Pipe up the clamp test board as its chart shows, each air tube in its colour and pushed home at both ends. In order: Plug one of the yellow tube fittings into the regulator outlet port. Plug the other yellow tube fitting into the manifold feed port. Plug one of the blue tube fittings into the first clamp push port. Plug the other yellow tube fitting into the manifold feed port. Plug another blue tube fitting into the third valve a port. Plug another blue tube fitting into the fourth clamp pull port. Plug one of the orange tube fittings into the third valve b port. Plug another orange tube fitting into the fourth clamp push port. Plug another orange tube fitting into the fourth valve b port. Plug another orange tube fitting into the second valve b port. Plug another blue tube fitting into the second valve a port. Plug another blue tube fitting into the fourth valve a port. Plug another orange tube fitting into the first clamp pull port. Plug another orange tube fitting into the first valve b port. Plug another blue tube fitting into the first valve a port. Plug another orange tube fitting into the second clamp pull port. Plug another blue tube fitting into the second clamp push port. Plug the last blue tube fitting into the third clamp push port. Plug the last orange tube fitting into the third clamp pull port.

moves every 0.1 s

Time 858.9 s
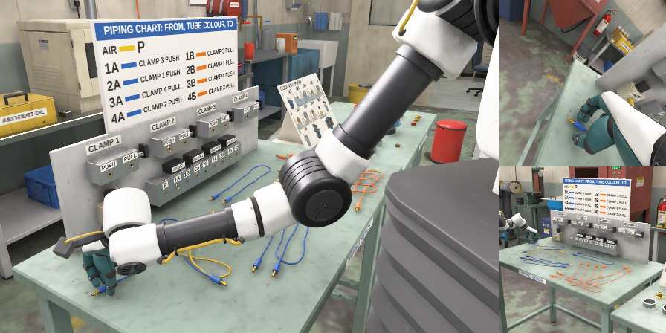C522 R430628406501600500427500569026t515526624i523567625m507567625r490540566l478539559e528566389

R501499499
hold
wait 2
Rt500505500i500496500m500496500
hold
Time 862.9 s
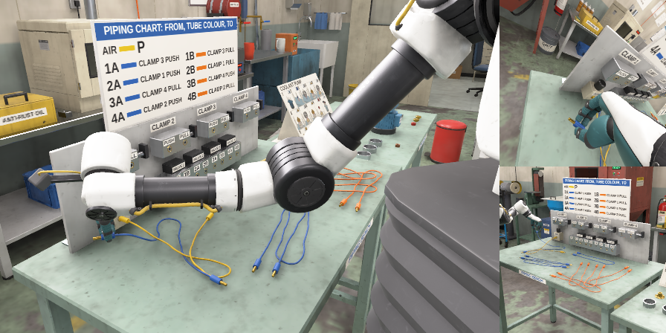C522 R430604418500600500462500593007t515536624i523558625m506558625r490543556l478542551e522562393

R508476516501517500500t500510497m500495497
R509479517501517500500
R508482516500516500500
R506489510500511500500
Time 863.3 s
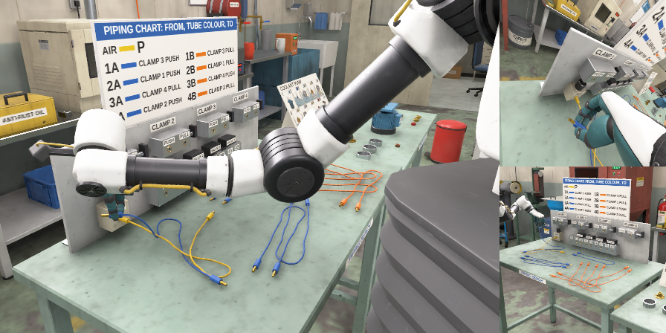C522 R433597425499600501485499599007t515536624i523558625m506557625r490543556l478542551e518559396

R503495503
hold
hold
hold
R505495506500507500500
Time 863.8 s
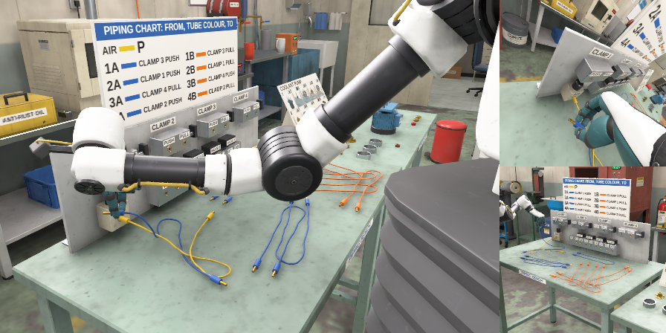C522 R434596425500600501486499599007t515536624i523558625m506557625r490543556l478542551e518559396

R508492513500514501500
R510491517500517501500
R510492517500517502500
R510491516501517503500
